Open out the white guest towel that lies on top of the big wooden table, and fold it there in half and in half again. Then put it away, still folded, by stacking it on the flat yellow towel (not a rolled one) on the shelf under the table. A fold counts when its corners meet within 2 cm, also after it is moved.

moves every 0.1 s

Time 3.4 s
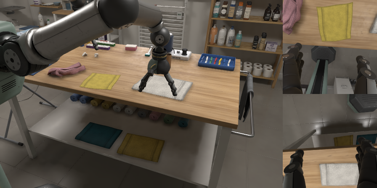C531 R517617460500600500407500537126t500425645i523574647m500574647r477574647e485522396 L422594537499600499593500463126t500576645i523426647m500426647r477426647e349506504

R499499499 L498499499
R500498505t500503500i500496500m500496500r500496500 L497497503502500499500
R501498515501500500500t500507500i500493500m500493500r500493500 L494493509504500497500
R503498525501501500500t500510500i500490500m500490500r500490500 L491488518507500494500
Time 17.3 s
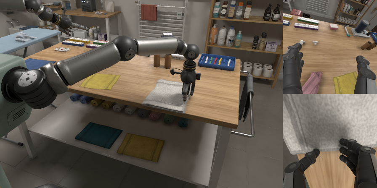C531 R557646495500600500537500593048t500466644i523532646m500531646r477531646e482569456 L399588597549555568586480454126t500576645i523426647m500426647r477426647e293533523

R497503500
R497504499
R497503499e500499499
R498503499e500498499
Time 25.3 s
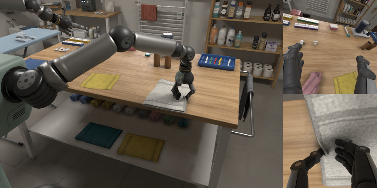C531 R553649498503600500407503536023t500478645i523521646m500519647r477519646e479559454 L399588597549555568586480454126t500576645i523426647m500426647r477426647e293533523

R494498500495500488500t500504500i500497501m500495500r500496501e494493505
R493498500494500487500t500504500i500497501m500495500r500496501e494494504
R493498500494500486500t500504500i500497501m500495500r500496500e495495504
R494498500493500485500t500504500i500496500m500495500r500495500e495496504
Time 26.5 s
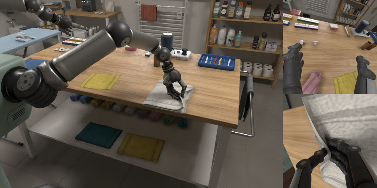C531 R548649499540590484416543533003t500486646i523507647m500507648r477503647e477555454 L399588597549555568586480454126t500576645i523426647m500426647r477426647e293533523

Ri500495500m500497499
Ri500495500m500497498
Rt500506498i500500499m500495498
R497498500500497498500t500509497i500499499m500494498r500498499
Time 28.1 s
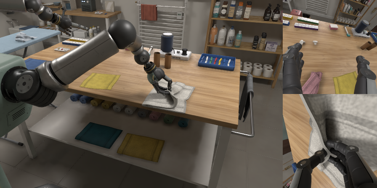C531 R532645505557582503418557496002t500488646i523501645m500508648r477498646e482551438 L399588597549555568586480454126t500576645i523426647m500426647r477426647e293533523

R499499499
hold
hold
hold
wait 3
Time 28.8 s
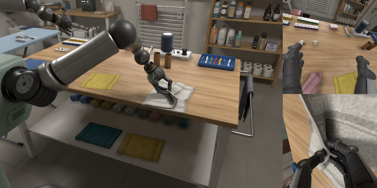C531 R533645505557582503418557496002t500488646i523501645m500508648r477498646e482551438 L399588597549555568586480454126t500576645i523426647m500426647r477426647e293533523

R494498502500506502500
R488497504501512504500
R486495506501515505500
R486495506501516505500
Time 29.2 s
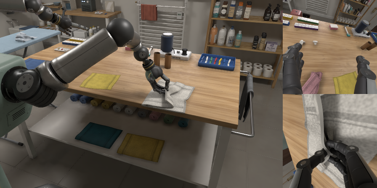C531 R528644507551586494415552512002t500488646i523501645m500508648r477498646e480551444 L399588597549555568587480454126t500576645i523426647m500426647r477426647e293533523

R485496506501517505500
R485496506501517505500
R484496506501515505500
R482496507502512506500
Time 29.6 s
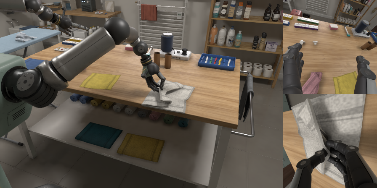C531 R521643510541590484417544533002t500488645i523501645m500508648r477498646e476552453 L399588597549555568586480454126t500576645i523426647m500426647r477426647e294533523

R475495509503506508500e492496508
R468493511505500509500m500490496e494490499
R464494512505497508500
R463496513505497508500
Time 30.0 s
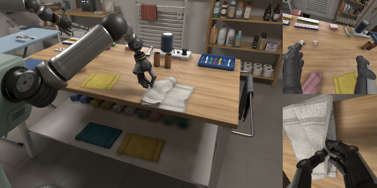C531 R507641515530595490412531536002t500489645i523501645m500508648r477498646e474549453 L399588597549555568586480454126t500576645i523426647m500426647r477426647e293533523

R462498513504499506500
R461498514503500504500
R461498515503499503500
R461499514503499503500e497503509
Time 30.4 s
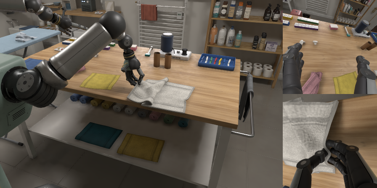C531 R490641522524597495410524536002t500489645i523501645m500508648r477498646e472547454 L399588597549555568586480454126t500576645i523426647m500426647r477426647e293533523

R463501513503500503500e499508509
R466503512503500504500e500510510
R471503511503500503500e500510509
R474504509502500503500e501511509
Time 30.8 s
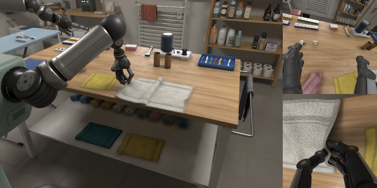C531 R476642527519598499409518537002t500489645i523501645m500508648r477498646e472550457 L399588597549555568586480454126t500576645i523426647m500426647r477426647e293533523

R474506508502500503500e501511509
R476507509503500503500e501511509
R479506508502499503500e501511507
R483504505502499503500e500510507
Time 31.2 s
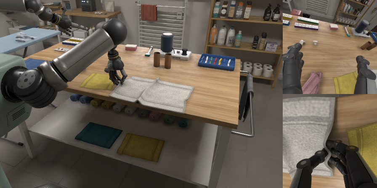C531 R466645531515599502408513537002t500489645i523501645m500509648r477498646e473555460 L399588597549555568586480454126t500576645i523426647m500426647r477426647e293533523

R489502503e500507505
hold
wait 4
R500499499
hold
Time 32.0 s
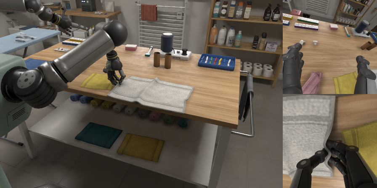C531 R465646532514599503408512537002t500489645i523501645m500509649r477498646e473556460 L399588597549555568586480454126t500576645i523426647m500426647r477426647e293533523

R500499499
hold
hold
R494501501501498499500
R489502503502495498500
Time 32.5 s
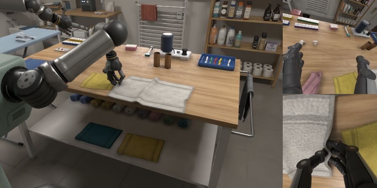C531 R463646532515599505407512535002t500489645i523501645m500509649r477498646e473556461 L399588597549555568586480454126t500576645i523426647m500426647r477426647e293533523

R487502503502493498500e499505505
R488501503502494499500e500506504
R493501501501497499500e500504503
hold
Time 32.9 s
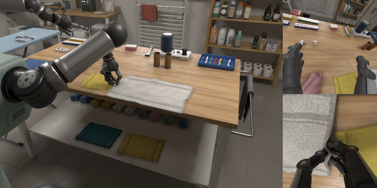C531 R460647534516598508405514529002t500489645i523501645m500509648r477498646e473557462 L399588597549555568586480454126t500576645i523426647m500426647r477426647e293533523

R499499499500499500500
hold
hold
R497498500
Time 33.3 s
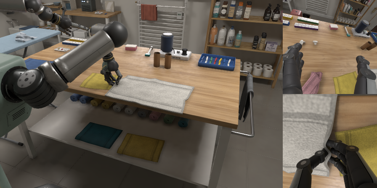C531 R460647534516598508405513528002t500489645i523501645m500509648r477498646e473557462 L399588597549555568586480454126t500576645i523426647m500426647r477426647e293533523

R494497501t500504497i500505501m500496497r500505500e500507505
R493496502t500490500i500516502m500510499r500514501e501510505
R495496501t500479500i500529502m500522498r500526501e500508505
R497490500t500476501r500530501e499501502
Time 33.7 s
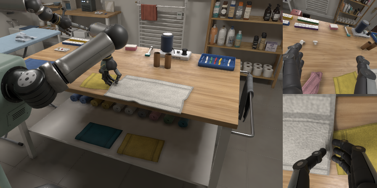C531 R457645534516598508405513528025t500478645i523520647m500521647r477515646e473560463 L399588597549555568586480454126t500576645i523426647m500426647r477426647e293533523

R499485499500498500500t500483500i500517500m500517499e498494499
R501487497499487500500i500509500e497487495
R502493496497475500500m500504500e496482492
R502495495496467501500e496481491
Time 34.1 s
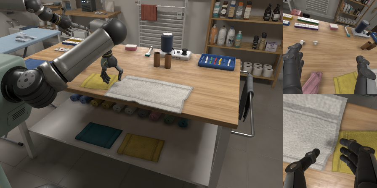C531 R458641534514599509401514502049t500466645i523532647m500533646r477532647e473555460 L399588597549555568586480454126t500576645i523426647m500426647r477426647e293533523

R503495494496462501500e496482490
R504495494496460501500
R504496494496460501500
R504496494495461501500
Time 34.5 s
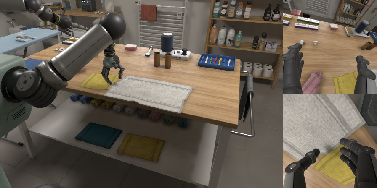C531 R460639531507599509418510444050t500465645i523533647m500533646r477533647e472548455 L399588597549555568586480454126t500576645i523426647m500426647r477426647e293533523

R503496494495461501500
R503496495496464500500e499498499
R503496495497467500500e501502500
R502497496498477501500e500501501
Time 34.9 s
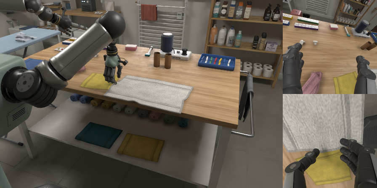C531 R461638529502600506456506410050t500465645i523533647m500533646r477533647e472547454 L399588597549555568586480454126t500576645i523426647m500426647r477426647e293533523

R501498497499487500500e499500502
R500499498499494500500
R499499499
R499499499500500500500
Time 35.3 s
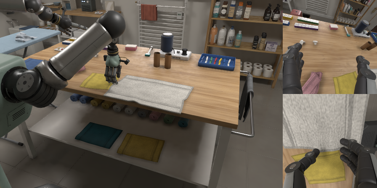C531 R461638529502600505464505407050t500465645i523533647m500533646r477533647e472546454 L399588597549555568586480454126t500576645i523426647m500426647r477426647e293533523

R499499499
R499501500t500498500i500502499m500502500r500502500
R497509502499500500500t500495500i500505499m500505500r500505500
R496518505498500500500t500494500i500506500m500506500r500506500e500515516
R496521506498500501500e503523518
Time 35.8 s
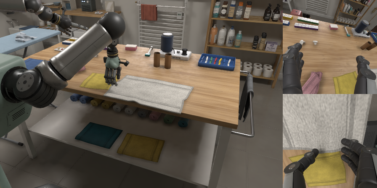C531 R461642530502600503464503407056t500462645i523536646m500536646r477536647e472549457 L398588597549555568586480454126t500576645i523426647m500426647r477426647e293533523

R497518505498500501500e503523515
R498510503i500501500e501514510
R498502500e500505505
hold
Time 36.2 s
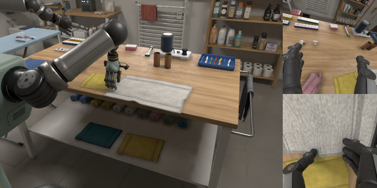C531 R460647532501600501463501407061t500460645i523539647m500539646r477539647e473555460 L399588597549555568586480454126t500576645i523426647m500426647r477426647e293533523

hold
hold
R499502500
R499504499
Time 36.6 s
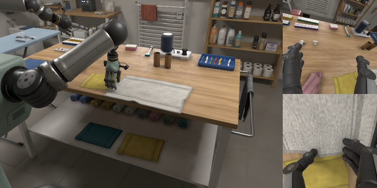C531 R460648532501600501463501407061t500460645i523539647m500539646r477539647e473555460 L399588597549555568586480454126t500576645i523426647m500426647r477426647e293533523

R499504499
R500504499
R500504499
R499504499
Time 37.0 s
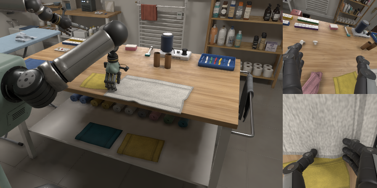C531 R460650532500600501464501407061t500460645i523539647m500539646r477539647e473556460 L399588597549555568586480454126t500576645i523426647m500426647r477426647e293533523

R499499499
hold
hold
hold
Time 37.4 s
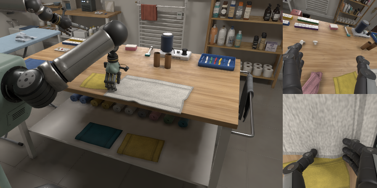C531 R460650532500600501463501407061t500460645i523539647m500539646r477539646e473556461 L399588597549555568586480454126t500576645i523426647m500426647r477426647e293533523

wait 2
Rt500502500i500498500m500498500r500498500
Rt500505500i500495500m500495500r500495500
hold
Rt500505500i500495500m500495500r500495500
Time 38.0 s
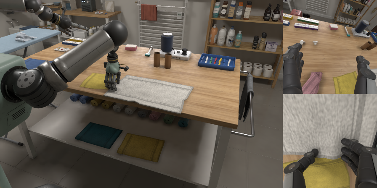C531 R460650532500600501463501407054t500463645i523535647m500535646r477535646e473556460 L399588597549555568586480454126t500576645i523426647m500426647r477426647e293533523

R500500500t500505500i500495500m500495500r500495500
Rt500503500i500498500m500499500r500499500
R500501499t500506499i500497500m500497500r500497500
Rt500509498i500495499m500495499r500495499
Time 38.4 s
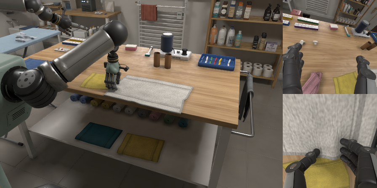C531 R460650532500600501463501407047t500468645i523532647m500532646r477533646e473556461 L399588597549555568586480454126t500576645i523426647m500426647r477426647e293533523

Rt500509498
Ri500495499m500495500r500495500
Rt500503500
R499501499t500500501
hold
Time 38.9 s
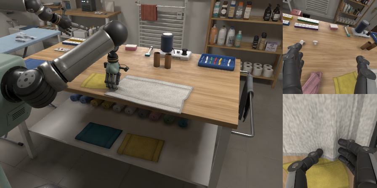C531 R460650532500600501463501407036t500474644i523527646m500527646r477528646e473556461 L399588597549555568586480454126t500576645i523426647m500426647r477426647e293533523

Rt500499501i500499501
hold
R499500500
Rt500499500i500499500
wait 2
R500495500t500499500
R500488500t500497500i500502500m500502500r500502500
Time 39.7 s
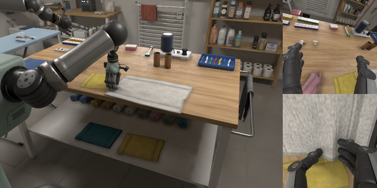C531 R460649532500600501463501407036t500473644i523527646m500527646r477527646e473556460 L399588597549555568586480454126t500576645i523426647m500426647r477426647e294533523

R499481499t500495500i500504500m500505500r500504500
R498478499500499500500t500494500i500505500r500505500e498495499
R498485499500492500500e499501502
R499495499499484500500e499504504
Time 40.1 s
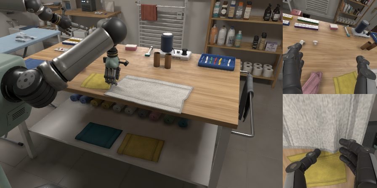C531 R460642532500600501468501405046t500468644i523531647m500531646r477531646e473554459 L398588597549555568586480454126t500576645i523426647m500426647r477426647e293533523

R500500499499475499500e499505506
R499501499499467499500e499506507
R499501498498464499500e499507506
R498501498498462500500e499508507
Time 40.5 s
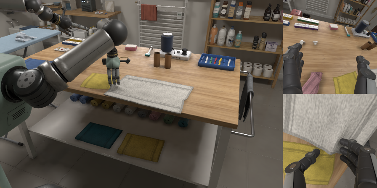C531 R460642532502600500514499401047t500466644i523532646m500531646r477532646e473556461 L399588597549555568586480454126t500576645i523426647m500426647r477426647e293533523

R498501499498461500500e500507505
R499500499498460499500e499506506
R499501498498461499500e499506505
R499501499499461499500e499504504
